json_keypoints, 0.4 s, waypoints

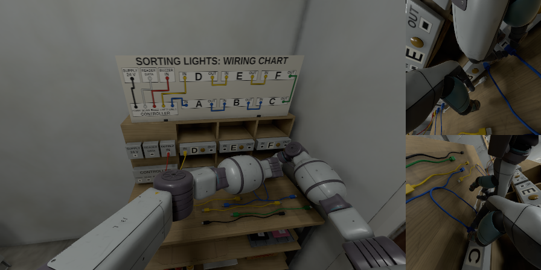R 838 -346 58, 46 5 -89, -11 99 0, 2, tips 22 43 153, 24 74 155, 9 56 79. L 776 -203 54, -1 39 -92, -96 -27 -10, 15, tips 21 -33 153, 23 -83 155, 9 -54 93. Base. Head 0 29. Camera 156 0 696, 88 0 -48, 0 -100 0
{"right": {"points": [783.0, -352.2, 164.2, 839.7, -356.6, 57.9, 837.2, -334.8, 58.0], "thumb": [22.3, 42.8, 153.1], "index": [23.8, 73.9, 155.0], "middle": [8.5, 56.4, 78.6]}, "left": {"points": [777.3, -249.5, 164.2, 759.1, -207.4, 52.0, 793.0, -197.9, 55.6], "thumb": [21.4, -32.9, 153.2], "index": [22.7, -83.3, 154.6], "middle": [8.6, -54.1, 93.3]}, "base": [0.0, 0.0, 0.000], "head": [-0.001, 0.501]}

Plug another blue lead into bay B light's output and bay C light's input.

{"right": {"points": [791.4, -351.1, 167.1, 843.7, -355.2, 58.8, 842.0, -335.2, 59.0], "thumb": [23.3, 53.2, 150.1], "index": [25.5, 62.4, 151.6], "middle": [8.5, 56.4, 78.8]}, "left": {"points": [777.4, -249.3, 164.2, 759.4, -207.2, 51.9, 792.9, -197.8, 55.5], "thumb": [20.7, -33.0, 153.2], "index": [22.3, -83.5, 154.6], "middle": [8.5, -54.0, 93.2]}}
